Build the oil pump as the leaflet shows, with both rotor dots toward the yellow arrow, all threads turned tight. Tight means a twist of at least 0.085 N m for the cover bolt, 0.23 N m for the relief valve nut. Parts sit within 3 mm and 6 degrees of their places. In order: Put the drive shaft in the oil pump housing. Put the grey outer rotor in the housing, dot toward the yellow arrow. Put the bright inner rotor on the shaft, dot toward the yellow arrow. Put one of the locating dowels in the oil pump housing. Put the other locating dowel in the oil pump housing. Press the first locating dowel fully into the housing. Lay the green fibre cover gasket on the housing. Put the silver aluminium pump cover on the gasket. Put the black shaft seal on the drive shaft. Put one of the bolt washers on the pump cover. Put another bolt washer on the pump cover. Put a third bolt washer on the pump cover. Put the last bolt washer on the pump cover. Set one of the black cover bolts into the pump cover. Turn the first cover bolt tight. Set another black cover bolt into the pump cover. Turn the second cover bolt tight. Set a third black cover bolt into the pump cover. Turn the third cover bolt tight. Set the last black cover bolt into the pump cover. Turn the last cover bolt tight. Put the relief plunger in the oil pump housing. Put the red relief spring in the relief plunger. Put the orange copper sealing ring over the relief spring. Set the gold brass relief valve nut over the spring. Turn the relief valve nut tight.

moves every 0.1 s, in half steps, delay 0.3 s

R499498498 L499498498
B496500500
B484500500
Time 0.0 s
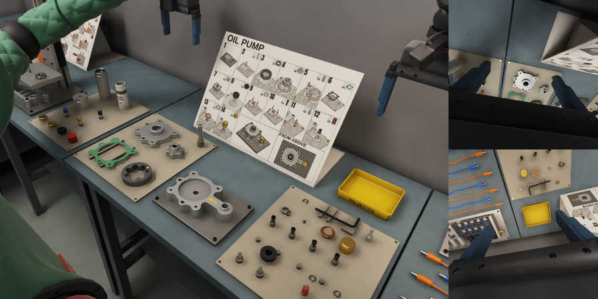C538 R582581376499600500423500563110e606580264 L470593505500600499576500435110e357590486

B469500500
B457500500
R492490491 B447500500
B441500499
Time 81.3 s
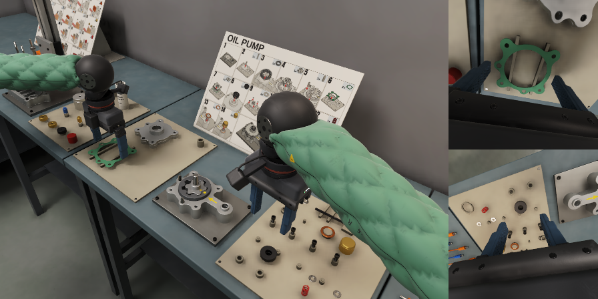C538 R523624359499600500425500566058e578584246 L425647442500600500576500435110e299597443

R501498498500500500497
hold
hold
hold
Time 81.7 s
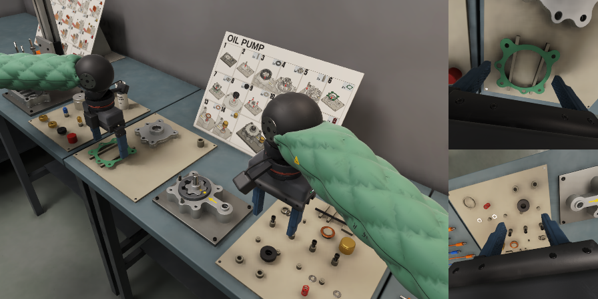C538 R524624359499600500423500564063e578584245 L425648442500600500576500435110e299597444

hold
L499500498
L499502498
L499506498
L501506498500498500500
L501508498
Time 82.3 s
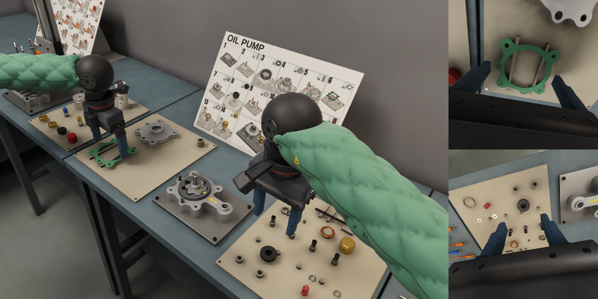C538 R524624359500600500423500564060e578584245 L425648442500600500576500435110e299597443

L501508498
L499506498
L499504498
hold
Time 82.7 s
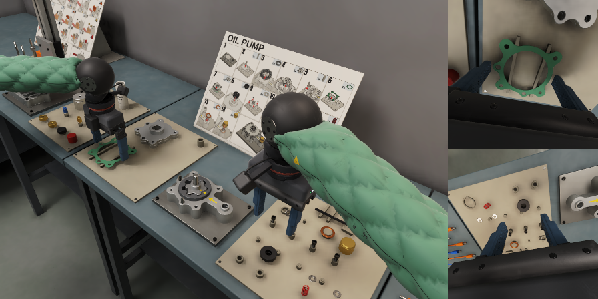C538 R524624359500600500423500564060e578584245 L425650442500600499576500436110e299598443

hold
L501496496500500500497
hold
L501496498
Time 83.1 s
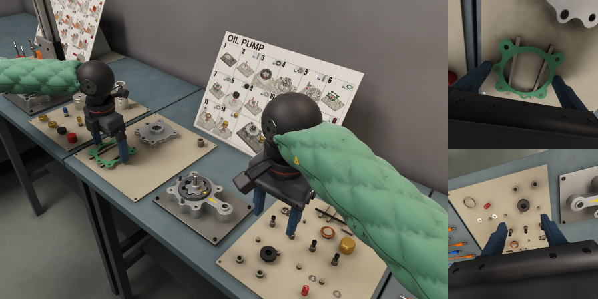C538 R524624359500600500423500564060e578584245 L425651442500600499576500436110e299598443

L501496498500500500497
hold
L499496498500500500497
hold
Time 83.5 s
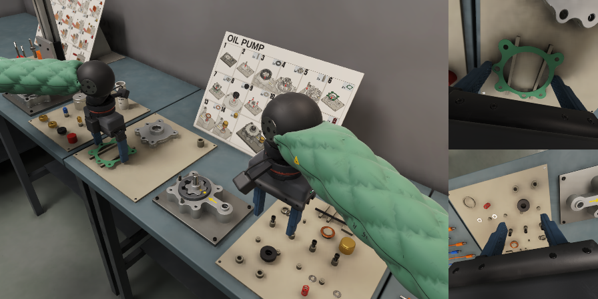C538 R524624359500600500423500564060e578584245 L425651442500600499576500436106e299598443

hold
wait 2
L501490498
L501480498
L501464498
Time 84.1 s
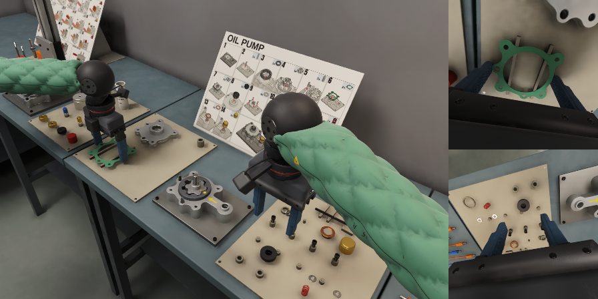C538 R524624359500600500423500564060e578584245 L425651442500600499576500436105e299598443

L504450495
L516442488
L529442477
L540446470
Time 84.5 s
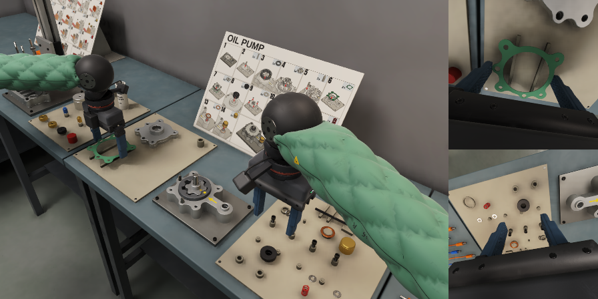C538 R524624359500600500423500564060e578584245 L425645442500600499576500436105e299597444

L545452465
L548452464
L550454464e565480519
L550462463e568480518
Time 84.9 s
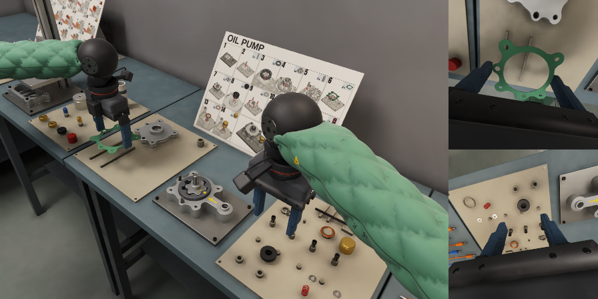C538 R524624359500600500423500564060e578584245 L432635437500600499576500436105e308594447

L551472461e570486516
L556482458e575492515
L558492457
L558498457
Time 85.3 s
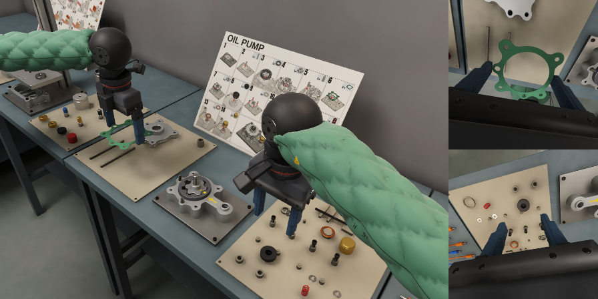C538 R524624359500600500423500564060e578584245 L443627430499600499577500436105e320589450

R499496498 L558496458
L558498457
L559498455
L558498457e578496504
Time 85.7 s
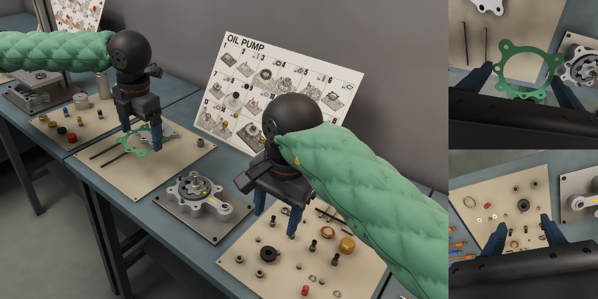C538 R524624359499600500423500564060e578584245 L455626421499600499577500436105e335588452

L556498458
L556496456
L557498454
L558496457
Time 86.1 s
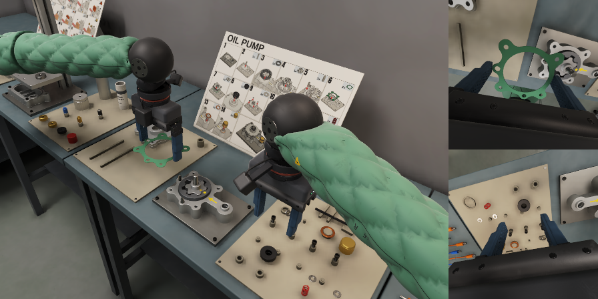C538 R524624359500600500423500564060e578583245 L468626412499600499576500436105e350587453

L556502458
L545518467e558508494
L533538474
L516548488
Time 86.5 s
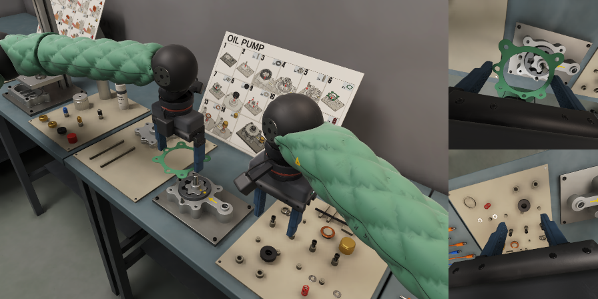C538 R525624359499600500423500564060e578583245 L480627403499600499576500436105e366587452

L504550495
L496536501
L496524499
L498508499
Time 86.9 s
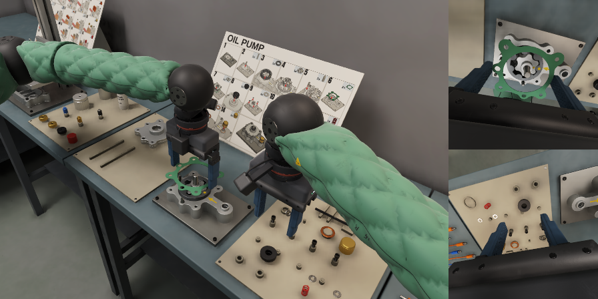C538 R524624359499600500423500564060e578584245 L485636400499600499576500436105e371590452

hold
hold
hold
hold
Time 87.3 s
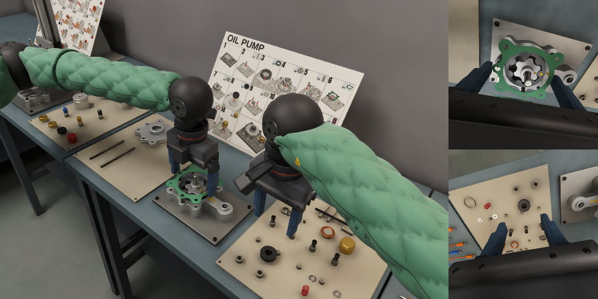C538 R525624358499600500423500564060e578584245 L485639400499600499576500435105e371592452

hold
L496498501
L495498503
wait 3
L496498499
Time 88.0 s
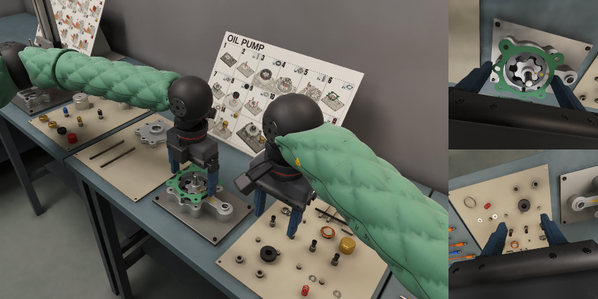C538 R524624359499600500423500564060e578584245 L484639401500600499576500436105e370592452

hold
L496500499
L498502499
L498504499
L498504499
L498504499
L498504499
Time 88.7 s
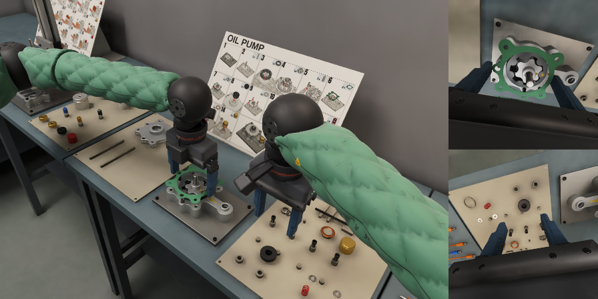C538 R524624359499600500423500564060e578584245 L484640400500600499576500436105e370593452

L498504499
L496504499
L496504499
L498504501
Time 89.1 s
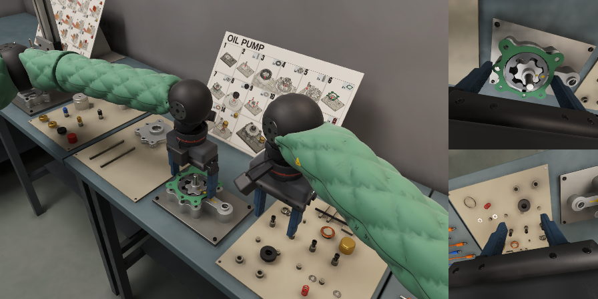C538 R524624359499600500423500564060e578584245 L484642400499600499576500436105e370594452

L498504499
L498504499
L498504499
L498502499
